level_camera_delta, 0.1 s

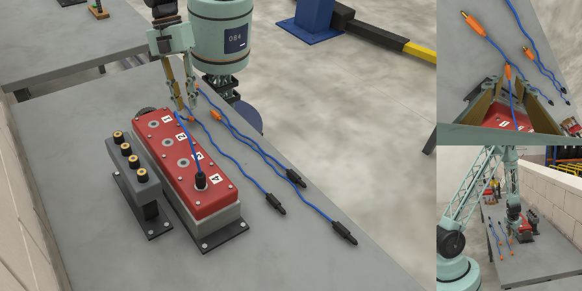R -106 708 931, 19 91 -37, 92 -30 -26, 36. Camera 798, 0 70 72, 100 0 0

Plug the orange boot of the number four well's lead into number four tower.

R501508498500500500500
